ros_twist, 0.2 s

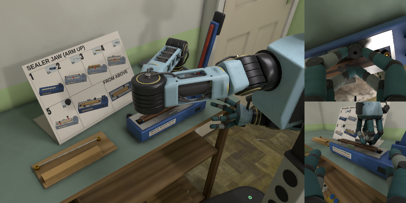R 206 196 92, 56 83 -2, 83 -56 1, 112, tips 19 -66 131, 19 66 131, -19 66 131, -19 -66 131. L 340 310 86, 0 0 -100, -9 -100 0, 18, tips 19 17 130, 19 -18 131, -19 -4 126, -19 7 127. Base. Camera -430 750 757, 71 -33 -62, -39 -92 4

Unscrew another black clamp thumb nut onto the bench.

right_twist: {linear: {x: 0.000, y: 0.000, z: 0.000}, angular: {x: 0.00, y: 0.00, z: 0.00}}
right_gripper: {position: 0.112}
right_thumb: {thumb_x: 0.000, thumb_y: 0.000, thumb_z: 0.000}
right_index: {index_x: 0.000, index_y: 0.000, index_z: 0.000}
right_middle: {middle_x: 0.000, middle_y: 0.000, middle_z: 0.000}
right_ring: {ring_x: 0.000, ring_y: 0.000, ring_z: 0.000}
left_twist: {linear: {x: 0.005, y: -0.024, z: -0.003}, angular: {x: 0.00, y: 0.00, z: 1.26}}
left_gripper: {position: 0.003}
left_thumb: {thumb_x: 0.000, thumb_y: 0.000, thumb_z: 0.000}
left_index: {index_x: 0.000, index_y: 0.000, index_z: 0.000}
left_middle: {middle_x: 0.000, middle_y: 0.000, middle_z: 0.000}
left_ring: {ring_x: 0.000, ring_y: 0.000, ring_z: 0.000}
cmd_vel: {linear: {x: 0.000, y: 0.000}, angular: {z: 0.00}}
